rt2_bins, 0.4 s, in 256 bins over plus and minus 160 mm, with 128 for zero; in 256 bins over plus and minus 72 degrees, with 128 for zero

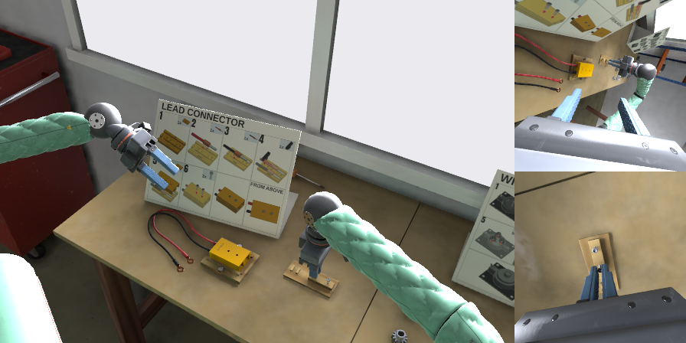R 571 -420 901, 0 -1 -100, -95 32 -1, 8. L 638 -31 1076, -22 -82 -53, -14 -51 85, 67. Base. Camera -182 -423 1858, 74 15 -65, 21 -98 1

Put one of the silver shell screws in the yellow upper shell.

0 128 140 156 128 128 128 255 128 128 128 128 128 128 99 128 128 128
